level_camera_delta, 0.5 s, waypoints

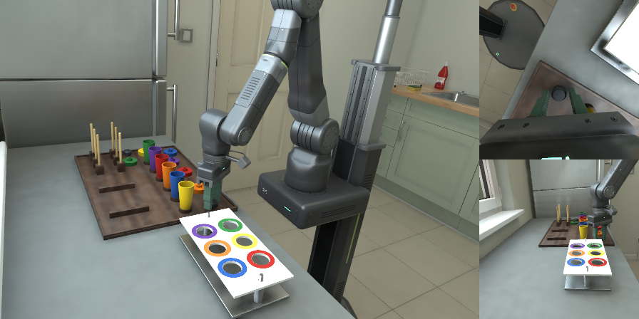R -29 498 868, 0 100 0, -40 0 -91, 40. Base. Camera 523, 4 39 92, 100 -9 0

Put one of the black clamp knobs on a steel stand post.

R500502500499500500460 B500500500
